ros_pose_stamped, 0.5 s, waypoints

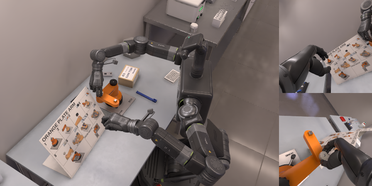R 538 24 210, 0 0 -100, -14 99 0, 27, tips 14 24 124, 24 66 126, 6 66 126, -10 40 65, -22 39 58. L 400 370 372, 51 -14 -85, -82 22 -53, 30, tips 15 -24 124, 24 -69 126, 6 -69 125, -10 -40 66, -22 -40 59. Base. Camera 222 1128 1423, 5 -69 -73, -99 -14 7
right_pose: {position: {x: 0.5375, y: 0.0242, z: 0.2104}, orientation: {x: 0.071, y: -0.997, z: 0.002, w: 0.001}}
right_gripper: {position: 0.0274}
right_thumb: {thumb_x: 0.0137, thumb_y: 0.0238, thumb_z: 0.1245}
right_index: {index_x: 0.0237, index_y: 0.0663, index_z: 0.1257}
right_middle: {middle_x: 0.0064, middle_y: 0.0662, middle_z: 0.1256}
right_ring: {ring_x: -0.0100, ring_y: 0.0402, ring_z: 0.0647}
right_little: {little_x: -0.0216, little_y: 0.0393, little_z: 0.0579}
left_pose: {position: {x: 0.4005, y: 0.3700, z: 0.3719}, orientation: {x: -0.585, y: 0.763, z: -0.219, w: 0.168}}
left_gripper: {position: 0.0298}
left_thumb: {thumb_x: 0.0154, thumb_y: -0.0244, thumb_z: 0.1241}
left_index: {index_x: 0.0237, index_y: -0.0693, index_z: 0.1255}
left_middle: {middle_x: 0.0062, middle_y: -0.0692, middle_z: 0.1251}
left_ring: {ring_x: -0.0095, ring_y: -0.0404, ring_z: 0.0660}
left_little: {little_x: -0.0218, little_y: -0.0395, little_z: 0.0594}
base: {forward: 0.0000, left: 0.0000, turn_left: 0.000}

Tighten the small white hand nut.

right_pose: {position: {x: 0.5368, y: 0.0245, z: 0.2101}, orientation: {x: -0.373, y: -0.928, z: 0.000, w: 0.001}}
right_gripper: {position: 0.0115}
right_thumb: {thumb_x: 0.0175, thumb_y: 0.0512, thumb_z: 0.1162}
right_index: {index_x: 0.0217, index_y: 0.0514, index_z: 0.1207}
right_middle: {middle_x: 0.0055, middle_y: 0.0534, middle_z: 0.1196}
right_ring: {ring_x: -0.0099, ring_y: 0.0402, ring_z: 0.0588}
right_little: {little_x: -0.0205, little_y: 0.0401, little_z: 0.0540}
left_pose: {position: {x: 0.4004, y: 0.3697, z: 0.3720}, orientation: {x: -0.585, y: 0.763, z: -0.219, w: 0.169}}
left_thumb: {thumb_x: 0.0154, thumb_y: -0.0242, thumb_z: 0.1248}
left_index: {index_x: 0.0243, index_y: -0.0693, index_z: 0.1256}
left_middle: {middle_x: 0.0061, middle_y: -0.0691, middle_z: 0.1250}
left_ring: {ring_x: -0.0095, ring_y: -0.0404, ring_z: 0.0661}
left_little: {little_x: -0.0216, little_y: -0.0395, little_z: 0.0595}
